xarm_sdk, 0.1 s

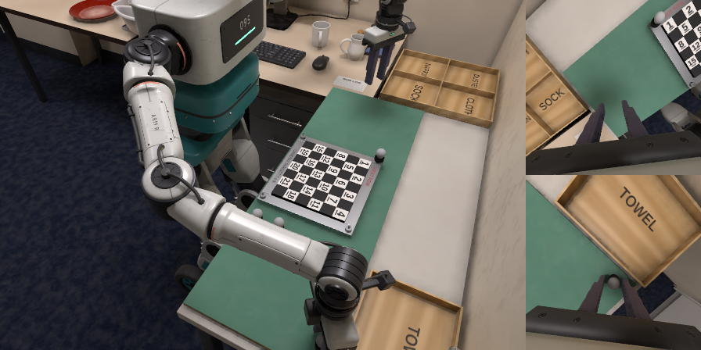R 562 -465 40, 0 0 -100, 57 -82 0, 40. L 424 326 147, 0 0 -100, -49 -87 0, 40. Base. Camera 586 -760 788, -32 62 -72, 89 45 -1
right.set_servo_cartesian([561.7, -465.0, 40.1, 179.9, 0.1, 34.9])
right.set_gripper_position(264)
left.set_servo_cartesian([423.7, 325.9, 147.4, -179.9, 0.0, -29.6])
left.set_gripper_position(268)
base.move(0.0, 0.0, 0.0)

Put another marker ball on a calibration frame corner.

right.set_servo_cartesian([561.7, -465.0, 34.1, 179.9, 0.0, 34.9])
base.move(-0.1, 0.0, 0.0)
